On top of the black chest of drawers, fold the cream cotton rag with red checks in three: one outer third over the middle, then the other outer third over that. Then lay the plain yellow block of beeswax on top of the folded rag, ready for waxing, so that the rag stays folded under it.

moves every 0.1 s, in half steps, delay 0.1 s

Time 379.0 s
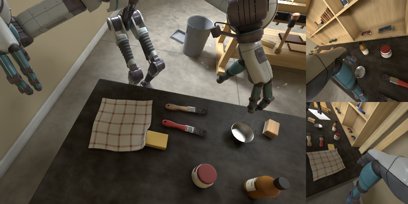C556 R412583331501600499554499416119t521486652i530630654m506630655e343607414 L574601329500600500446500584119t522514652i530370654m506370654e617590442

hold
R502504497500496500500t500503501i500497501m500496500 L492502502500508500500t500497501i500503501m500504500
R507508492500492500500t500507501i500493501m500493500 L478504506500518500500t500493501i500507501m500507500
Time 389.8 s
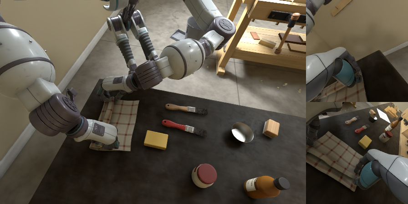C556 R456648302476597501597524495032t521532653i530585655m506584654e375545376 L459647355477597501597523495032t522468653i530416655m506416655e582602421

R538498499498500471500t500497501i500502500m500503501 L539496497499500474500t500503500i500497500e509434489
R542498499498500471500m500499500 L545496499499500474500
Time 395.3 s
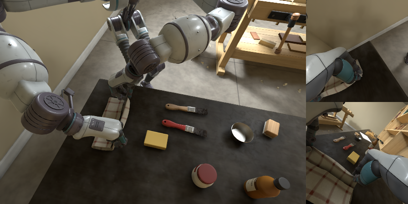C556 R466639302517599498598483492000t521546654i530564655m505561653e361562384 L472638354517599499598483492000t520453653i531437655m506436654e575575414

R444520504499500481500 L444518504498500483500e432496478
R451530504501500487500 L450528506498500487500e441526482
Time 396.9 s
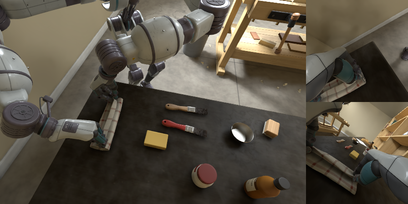C556 R453645303530596498595470492000t521547654i530564655m505561653e354571391 L459645355529596497595470492000t519452653i531438655m506436654e561578410

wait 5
Rt504535484i498477489m501494496 Lt506467485i498520490m501508495
R498498499t502513493i499499498m501508499 L497498501t504488494i499501497m500495498
R496498500500500504500t500490499i499516500m501522502 L495498501501500503500t502512499i499482500m500482500
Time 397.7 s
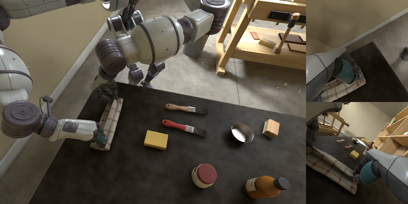C556 R453645303529596498595470492000t521547653i531565655m505563653e353571391 L458644355529596497595471492000t519452653i530436655m506434654e561578410

R490498501499500509500t500482500i499521500m501519501 L493498500501500510500t503519501i500478501m500481501
R483498502502500517500t501478501i500522499m500520501 L483498502502500517500t503522501i500477500m500482501
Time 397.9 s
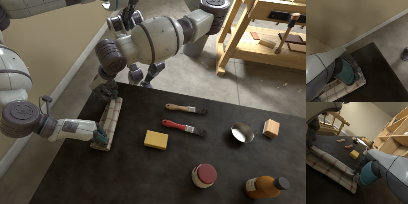C556 R452645303527596497596473492017t521540653i530577655m506579655e353570392 L457644355526596498596473491018t521460652i530423655m506421654e562579410

R473498503502500524500t500488501i500512499m500509500 L473498503503500523500t501512501i500488500m500492501
R461496503503500527500t500497500i500503499m500504500 L461498503503500527500t500503500i500497500
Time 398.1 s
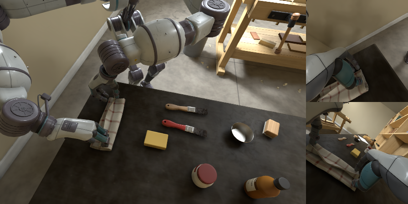C556 R449645303518598498598482492039t522528653i530588654m506587654e353570392 L454644356519598499598481491039t522472653i530412654m506413654e563583411

R455494501503502527500t500501500i500498500m500499500 L457496503501498526500e506538506
R464480502502502517500t500498500i500501500m500502500 L459488506500494516500m500501500e499514502
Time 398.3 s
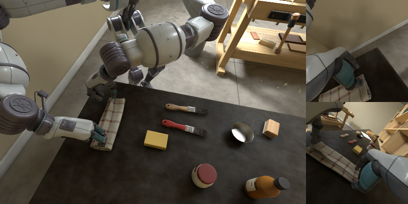C556 R444645303509600499599491491038t522529653i530587654m506587654e352570393 L449644356509600499599491492039t522472653i530412655m506413655e563587411

R482464503500502507500t500494500i500506500m500506500 L471476506500488507500e500490500
R507450504501504503500t500491500i500509500m500510500 L498464511500484504500
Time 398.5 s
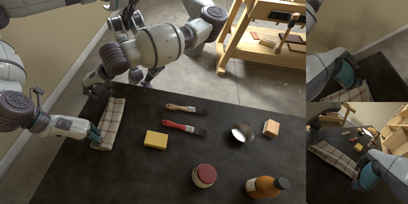C556 R441641304506600499599494490042t521527653i530589654m506589654e351571394 L446641357506600500600494496038t522471653i530413655m506413655e563587411

R535440504501504503500t500489500i500511500m500511500 L531456514499482502500
R564440505500504504500t500489500i500511500m500511500 L566456518499480502500
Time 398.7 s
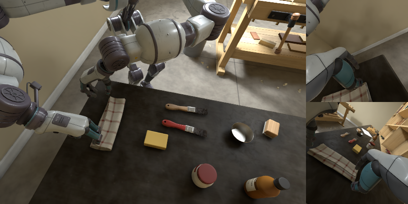C556 R444635304506600499599494489055t521520653i530596654m506596654e352569394 L448637358506600500600494503038t522471653i530413655m506413655e568583412

R584444503500504504500t500489500i500511500m500511500 L583460521501480503500e593472531
R597454504501504503500t500489500i500511500m500511500 L592466521501480503500e600472540
